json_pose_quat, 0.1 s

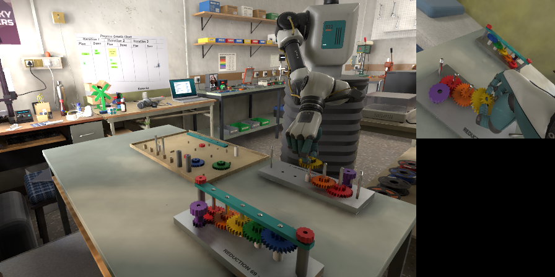R 617 -183 893, 7 8 -99, 86 -51 2, 12, tips 18 28 106, 17 65 108, 6 45 62, -10 42 56, -22 42 50. Base. Camera 1265 -348 1160, -94 -16 -30, -16 99 -3
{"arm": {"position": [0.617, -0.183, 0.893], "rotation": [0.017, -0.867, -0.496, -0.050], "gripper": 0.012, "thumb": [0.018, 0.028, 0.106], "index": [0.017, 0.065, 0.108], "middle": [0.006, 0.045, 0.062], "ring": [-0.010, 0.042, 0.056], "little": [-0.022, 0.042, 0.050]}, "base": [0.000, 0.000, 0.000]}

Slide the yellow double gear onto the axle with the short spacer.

{"arm": {"position": [0.617, -0.182, 0.888], "gripper": 0.000, "thumb": [0.017, 0.030, 0.104], "index": [0.019, 0.060, 0.106], "little": [-0.021, 0.042, 0.050]}}
